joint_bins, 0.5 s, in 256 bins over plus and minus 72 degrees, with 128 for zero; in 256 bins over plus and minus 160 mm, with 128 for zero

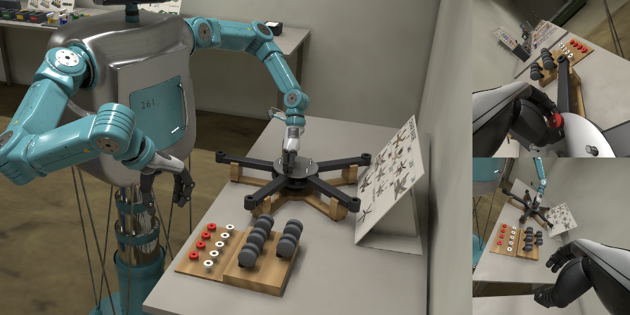R joints 61 57 -31 85 99 -96 -51, 473 -345 370, 0 0 -100, 26 97 0, 46, tips 15 16 125, 23 77 125, 6 77 126. L joints 22 80 -54 104 107 -32 -61, 345 362 110, 0 1 -100, -52 86 1, 20, tips 14 -26 124, 24 -61 126, 7 -60 126. Torso joints 389. Base. Camera 1116 -998 941, -52 72 -46, 80 59 2

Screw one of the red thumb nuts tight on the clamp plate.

128 128 128 128 128 128 128 122 128 128 128 128 128 128 128 128 128 158 99 123 96 122 46 49 9 128 122 126 127 132 127 127 131 126 127 128 128 128
